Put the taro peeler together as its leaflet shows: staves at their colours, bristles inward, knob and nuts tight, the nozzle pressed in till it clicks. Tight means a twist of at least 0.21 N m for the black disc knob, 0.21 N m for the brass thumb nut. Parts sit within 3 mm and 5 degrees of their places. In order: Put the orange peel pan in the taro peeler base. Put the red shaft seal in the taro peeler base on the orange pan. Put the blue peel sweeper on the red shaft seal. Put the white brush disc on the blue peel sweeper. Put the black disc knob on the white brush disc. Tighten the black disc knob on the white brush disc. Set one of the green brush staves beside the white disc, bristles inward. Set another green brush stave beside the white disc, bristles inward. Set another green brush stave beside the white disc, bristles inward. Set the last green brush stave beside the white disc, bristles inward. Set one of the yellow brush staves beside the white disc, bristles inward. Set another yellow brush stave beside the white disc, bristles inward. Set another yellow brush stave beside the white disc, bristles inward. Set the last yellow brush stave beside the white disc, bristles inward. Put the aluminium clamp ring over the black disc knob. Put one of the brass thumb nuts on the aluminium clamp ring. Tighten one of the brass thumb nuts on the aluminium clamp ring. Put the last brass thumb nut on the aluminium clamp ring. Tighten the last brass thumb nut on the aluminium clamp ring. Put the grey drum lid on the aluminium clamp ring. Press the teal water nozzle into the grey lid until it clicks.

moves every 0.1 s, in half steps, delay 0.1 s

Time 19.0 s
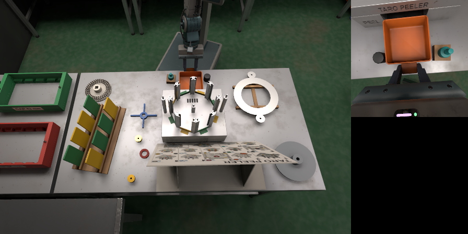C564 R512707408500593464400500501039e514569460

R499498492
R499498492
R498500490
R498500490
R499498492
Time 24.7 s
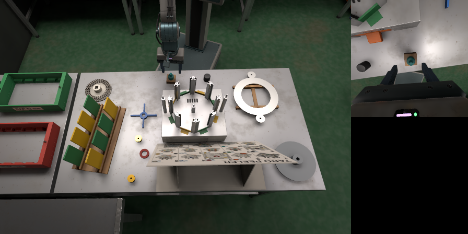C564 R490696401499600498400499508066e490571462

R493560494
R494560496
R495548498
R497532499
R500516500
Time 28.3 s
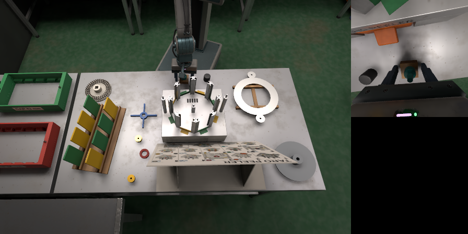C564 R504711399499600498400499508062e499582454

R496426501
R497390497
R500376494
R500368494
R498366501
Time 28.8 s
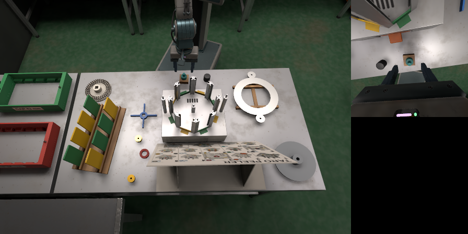C564 R504688398499600498400499508062e499569462

R501368502
R503376501
R503406501e495460540
R499438503e493474526
R497472503e496488512
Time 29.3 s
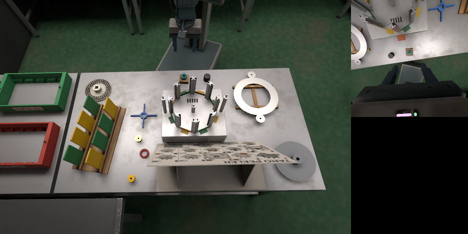C564 R504658399499600498400499508062e500552475

Re501496504
hold
hold
hold
B506500501
R500500500 B518500503
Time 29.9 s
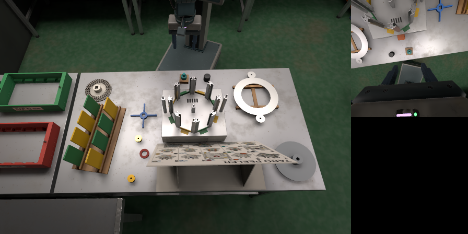C564 R504656399499600498400499508062e500551476

B531500507
B543500509
B553501512
B560501513
B565501514
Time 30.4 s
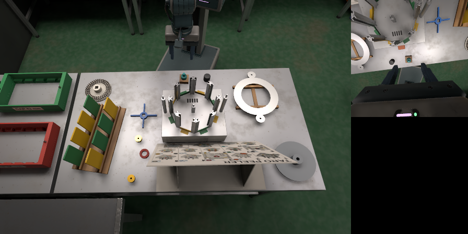C564 R501656383499600498400499506062e495551460

B567501512
B567501513
B563501513
B556501511
B547501509
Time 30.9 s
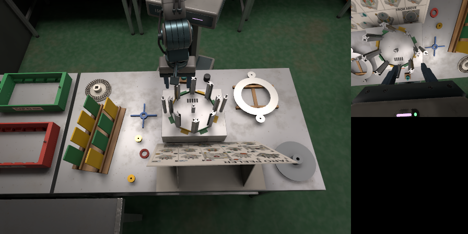C564 R497656351499600498400499501062e487551427

B537500506
B525500504
B512500502
hold
hold
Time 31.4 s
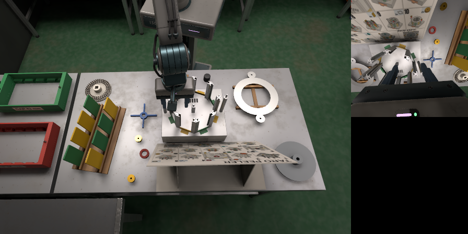C564 R495657334499600499400499499062e483551411

hold
hold
hold
hold
R472500481500528500503
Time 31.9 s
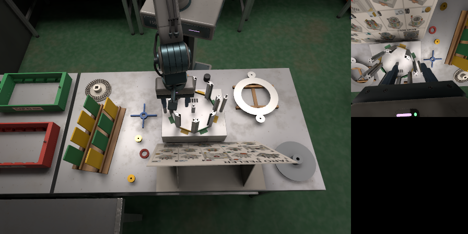C564 R495656335499600498400499499062e483551411

R444500459500556500500
R427504441500576500496
R423510436500584500500
R422526437500588500500
R419546440498588501500
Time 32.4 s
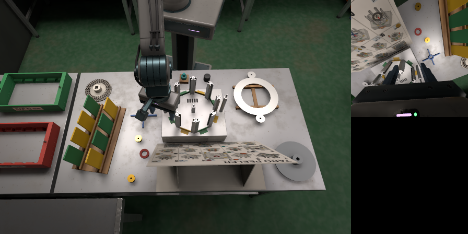C564 R481657324499600499411499546060e482558405

R425570447498580501500
R436586453498570501500
R450602463500556500500
R463610473498540501500
R478608480498526501500
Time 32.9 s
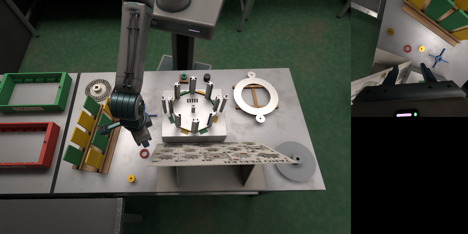C564 R462675311498600501460499592060e478580391

R491596486498514501500
R497572492498506501500
R497544497
R497518499
hold
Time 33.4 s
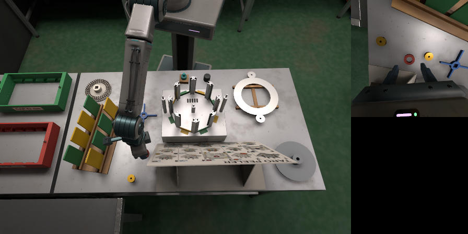C564 R458697308498600500472499596060e476596386

hold
hold
R504532501
R507564502
R503572503
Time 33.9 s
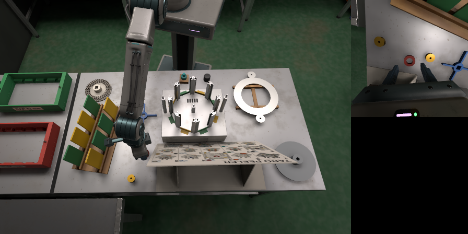C564 R459702308498600500472499596060e476598385

R497552499499500498500
R496530499
R497514499
hold
hold
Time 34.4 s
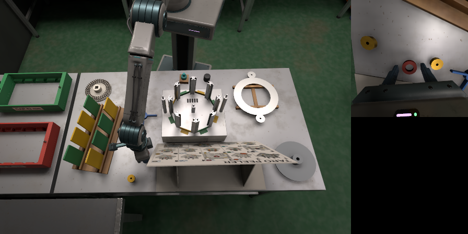C564 R458711308499600500472500596060e475607384

R498500501500500500460
R500500500500500500460
R500500500500500500460
R500500500500500500490
R500500500500500500490
R500500500500500500490
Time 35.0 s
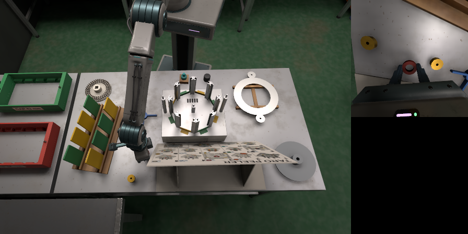C564 R458711308499600500472500596037e475607384

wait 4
R502464499
R506426500
R512392504
R517382513
R528376524
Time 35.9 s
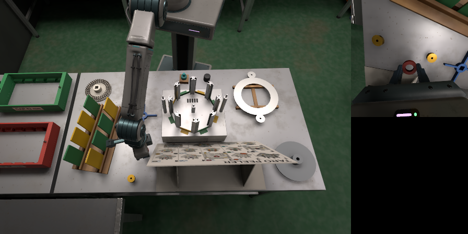C564 R460699308499600499472500596037e477597386

R540378539502498499500
R551388547502496499500
R560400553502494499500
R571420561502494499500
R579438569500494500500e535416560
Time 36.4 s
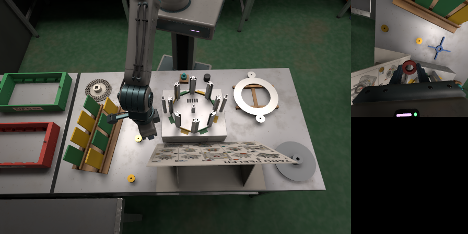C564 R470669317499600499470500595037e484569397

R589458574500494500500e538428556
R598476575502492499500e543440553
R600498576502492499500e544454544
R598520575502494499500e541466536
R586540571500494500500
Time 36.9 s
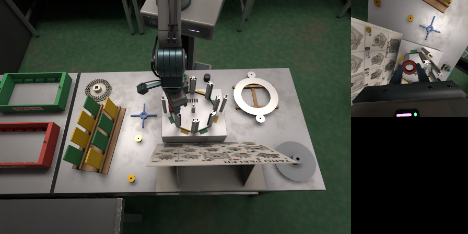C564 R494660336499600499464500593037e494550411

R573556559500494500500
R547568536
R523570515
R505562502
R504544499
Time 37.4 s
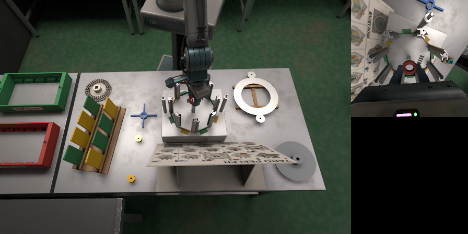C564 R510674348499600500461500592037e502551411

R504522499
hold
R498500501
hold
hold
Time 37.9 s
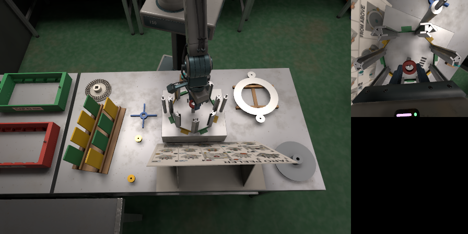C564 R510680348499600500461500592037e503554408

hold
R499500498
R501504496
R500508494
R499510496
R498510501
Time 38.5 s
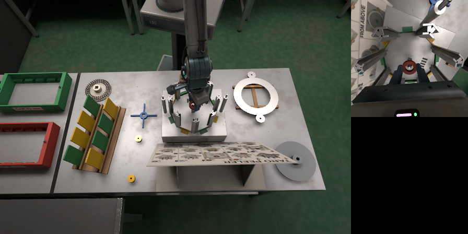C564 R510681347499600500461500592037e503555407

R499510503
R500508500
R499508498
R499506498
R498504501
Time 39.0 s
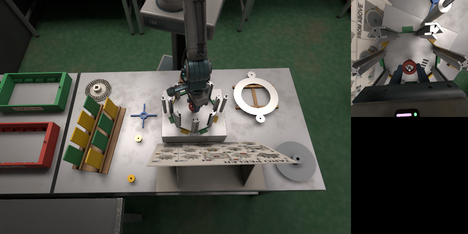C564 R510684347499600500461500592037e503557406

hold
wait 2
R500516500
R500534500
R500542500
R501536502
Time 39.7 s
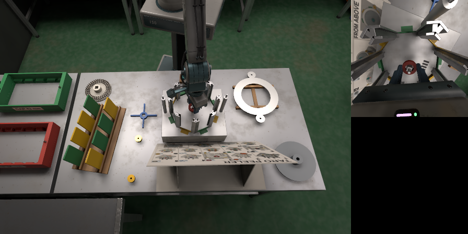C564 R510687347499600500461500592037e503559404

R501528502
R500520500
R500512500
R500504500500500500518
hold
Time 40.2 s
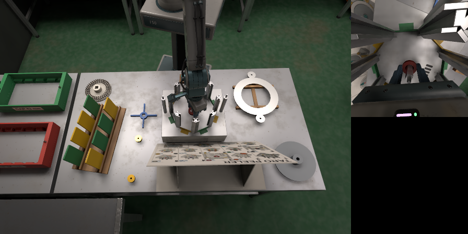C564 R510694348499600500461500592037e504563401

hold
hold
hold
hold
R498464501
R494424502
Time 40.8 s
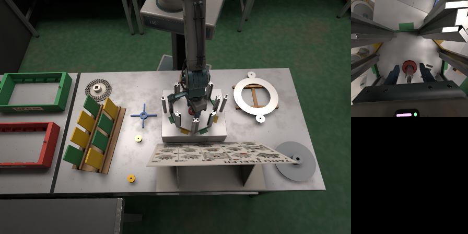C564 R510694348499600500461500592055e504563401

R491390503500498500500
R482382504502496499500
R465382502502492499500
R444388504500490500500
R419402506501486502500
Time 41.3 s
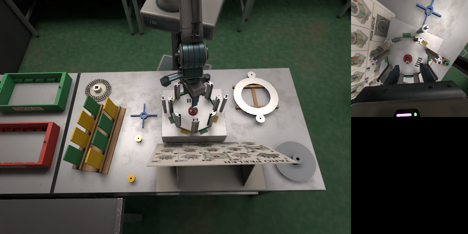C564 R505666348499600500457500590055e500548414

R402422506501484502500
R389458505500480500500
R384492504500478500500
R384528504501478502500
R391552506501480502500
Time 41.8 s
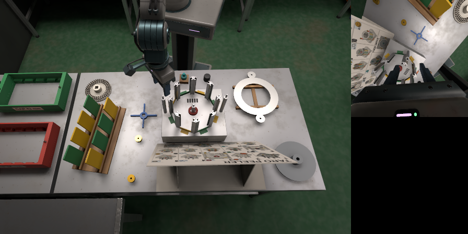C564 R478653349499600499442500582055e487541423

R407580507500484500500
R424596507500486500500
R444610505500490500500e450556450
R459616504501492502500e455562448
R472616504e466566448
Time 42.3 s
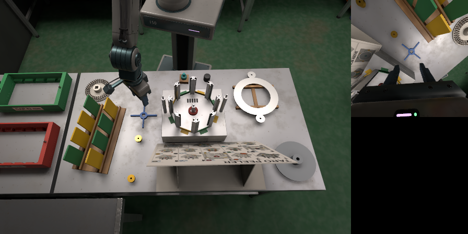C564 R458676351499600500432500574055e474551413

R482608502498498501500e476564451
R492580501
R498550501
R502522499
R503508501
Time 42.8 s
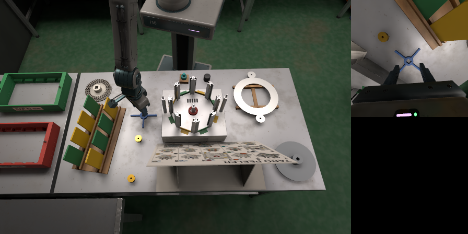C564 R455698351499600499431500573055e468565402

hold
hold
R504530501
R508560499500498500500
R506568500
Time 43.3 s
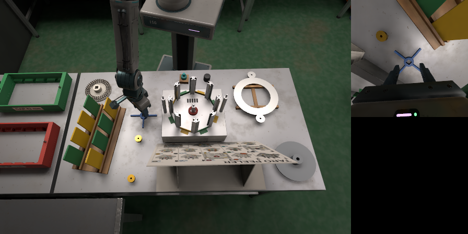C564 R456702352499600499431500573055e468567401

R501552497
R500528500
R499512498
hold
R498500501
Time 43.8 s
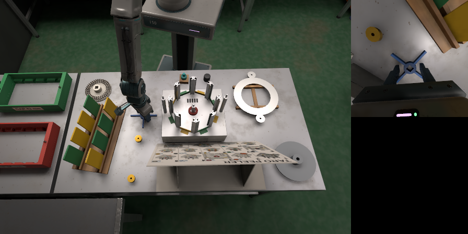C564 R456711351499600499431500572055e467575396

R499500503500500500460
R501500502500500500460
R500500500500500500460
R500500500500500500490
R500500500500500500490
R500500500500500500490
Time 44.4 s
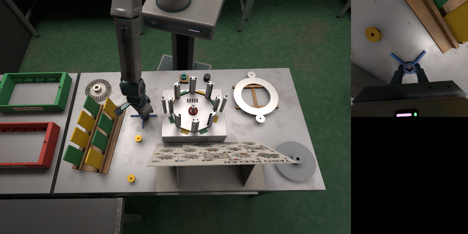C564 R456711351499600499431500572033e467575396

hold
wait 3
R500460500
R500416500
R497378499
R496368501
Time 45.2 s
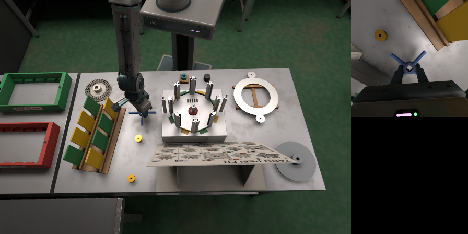C564 R456700351498600499431500572033e468569399

R496360499
R503360501
R517366505
R532376505
R562398501
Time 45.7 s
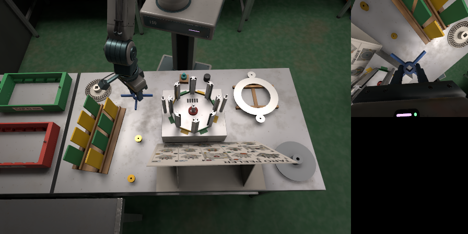C564 R458665352498600498431500572033e473548416

R589422493
R615454488
R629480487
R634506489
R631526492500498500500
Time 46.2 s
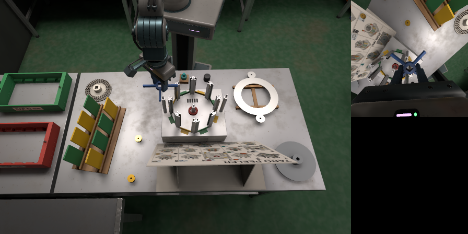C564 R484651350498600499431500572033e486540424

R619554493
R601578491
R569592492
R539590496e516544451
R515574499
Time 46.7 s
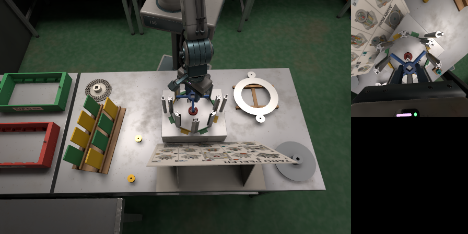C564 R510668347498600499430499571033e498547415

R504552499
R500526500
R500508500
hold
hold
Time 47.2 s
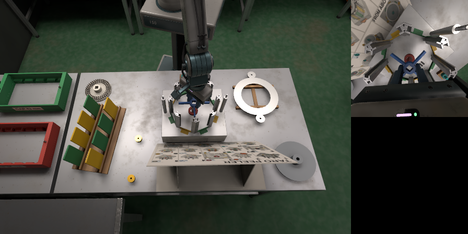C564 R511677347498600499430500572033e499553408

R500500500
R500502500
R500506500
R501510497
R501510497
R500510500
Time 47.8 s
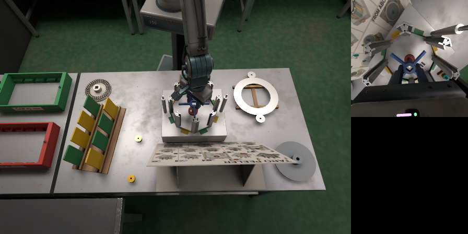C564 R511679347498600499430499571033e499554408

R498510501
R498510501
R500510500
R501510502
R501510502
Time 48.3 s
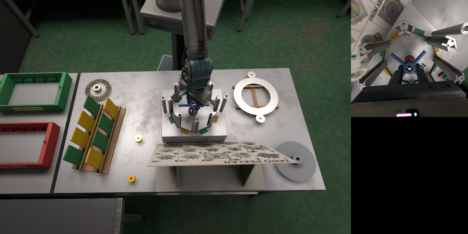C564 R511682347498600499430499571033e499556406

R498510501
R498508501
hold
hold
R500500500
hold
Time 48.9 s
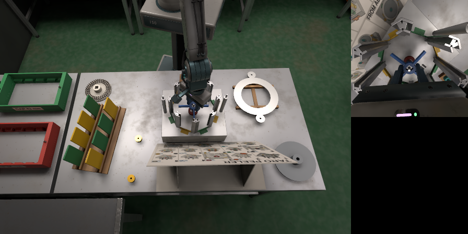C564 R511684347498600499430500571033e500557405

R502512499
R503532501
R503544501
R502538499
R503522501
